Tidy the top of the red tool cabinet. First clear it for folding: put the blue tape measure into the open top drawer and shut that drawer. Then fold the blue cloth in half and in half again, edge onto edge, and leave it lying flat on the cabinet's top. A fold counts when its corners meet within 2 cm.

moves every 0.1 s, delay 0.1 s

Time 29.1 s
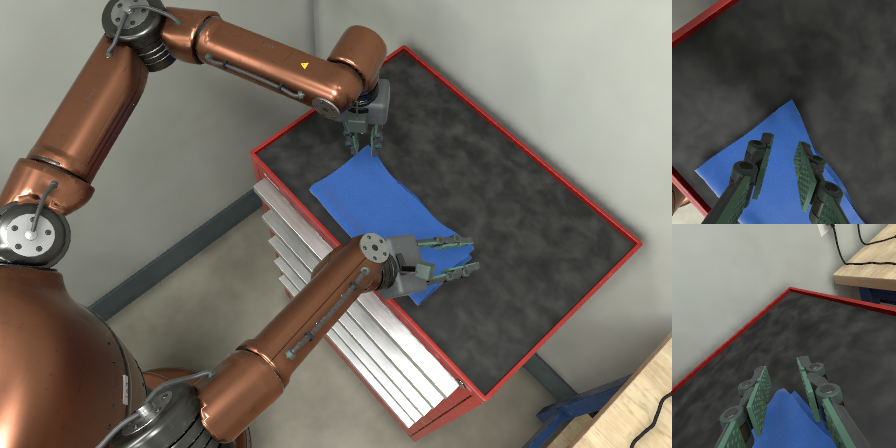C564 R557728344583545532522525406034e456658261 L515730403510599507598492482027e422671421

R512479437500500501509e505460456 L533505438523519494500
R511479437e503463456 L533506438523519494500
R511478436500500501509e503467455 L533506437523519493504
R511479436e501470455 L533506437523520493500
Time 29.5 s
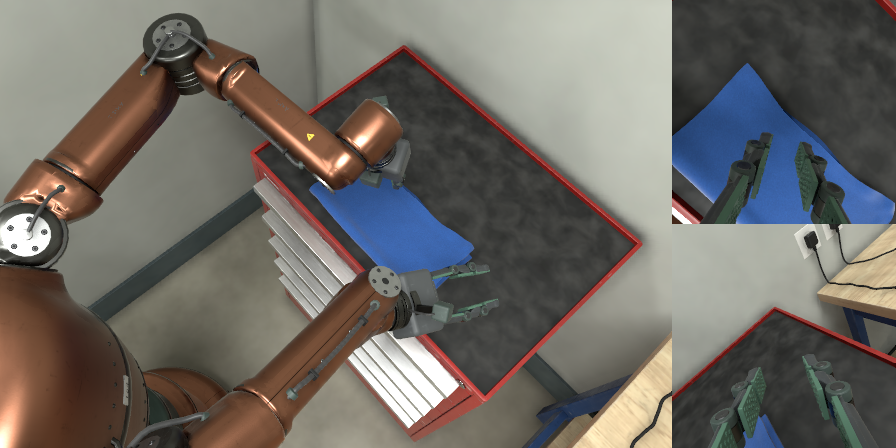C564 R561720325583545532522525406046e458644247 L526731384519594528592493461029e438678413

R512479436500501500509e499473454 L533506437523520493500
R512480436e498476455 L533506437523520493500
R511480438500500500508e497479455 L533505437523519494504
R511480440e497482454 L532505440522519494500
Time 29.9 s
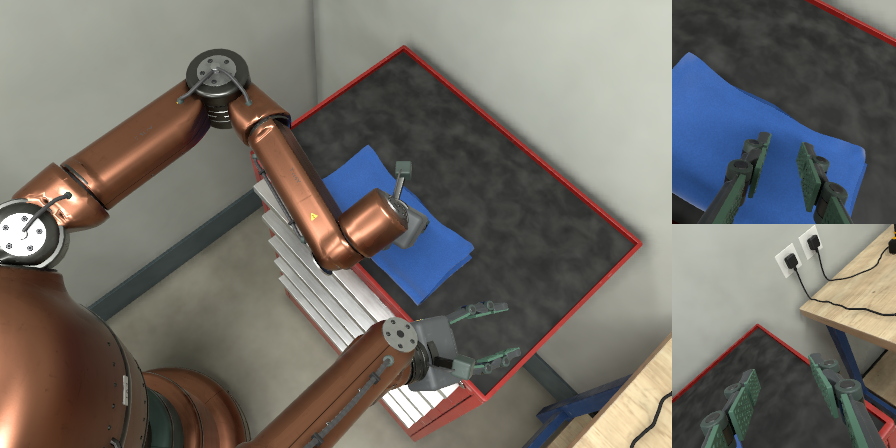C564 R565713305583545532522525406059e458635233 L536733364534583545581500441033e454685400

R510481444500500501503e498488451 L529505443520518494500
R508485454 L523504454517515495500
R505489466 L517503466512511496500
R502494481 L510501480507506497500
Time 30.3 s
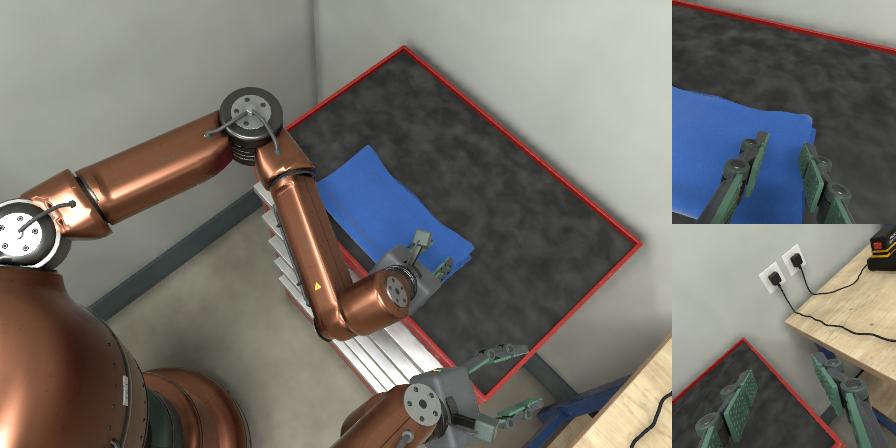C564 R568707286583546532522526406066e457630218 L546735345548568555568511427037e466689385

L505500491
hold
R500499499
hold
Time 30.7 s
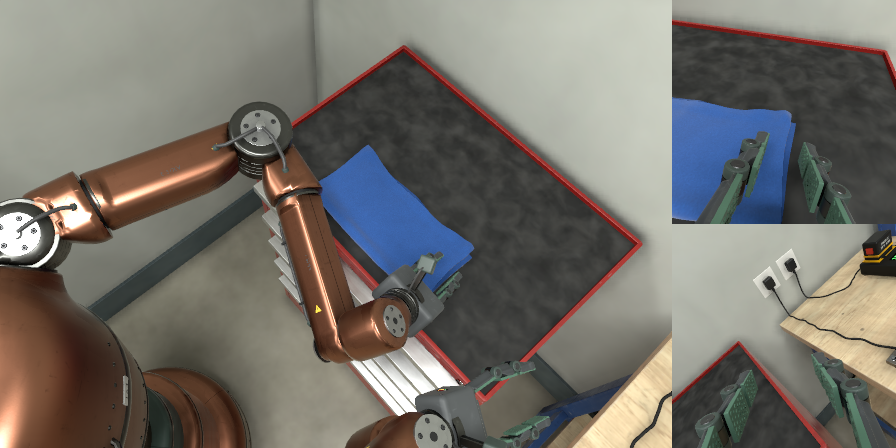C564 R569706281583546532522526406066e456629214 L548735340553564557564514425037e469690380

hold
R495504512498499500497e503505502 L492500509499500500500
R489510525496497502494e505507510 L483499519498500501500
R482518542494495503500e505509522 L472499531496500501500
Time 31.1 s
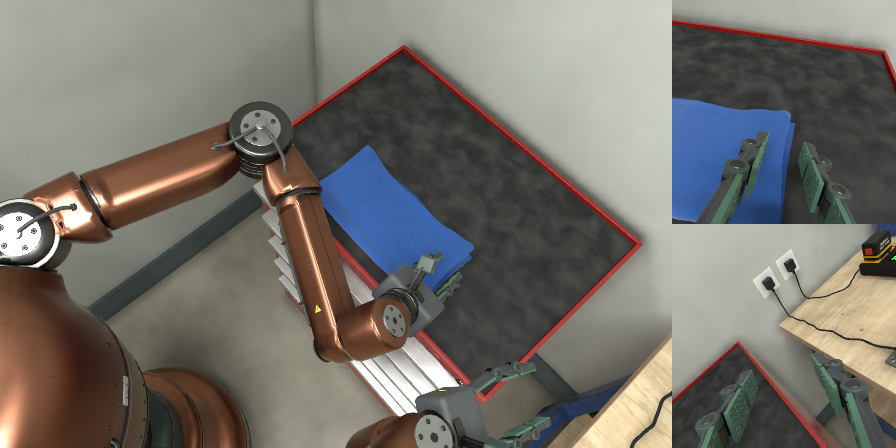C564 R569706282583546532522525406064e456629214 L548735341553564556564514424037e469690381

R477522553492494504496e503508535 L464499539495500501500
R473525561491494505500e502510541 L459500544494499501500
R473526563491493505495e503514542 L458499546494499501500
R472527563491493505500 L457498546494499502500
